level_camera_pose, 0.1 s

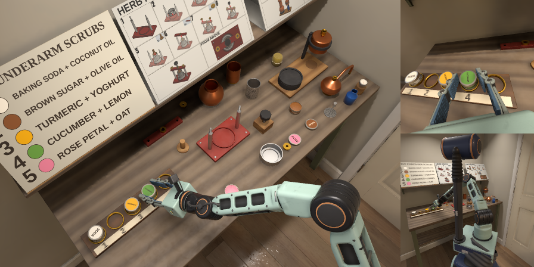R -174 1109 462, -71 56 43, 52 0 86, 51. Base. Camera 1174, 0 85 53, 100 0 0
R457777366429556543552500586051 B500500500

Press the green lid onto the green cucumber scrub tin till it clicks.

R457779366429556543552500586066
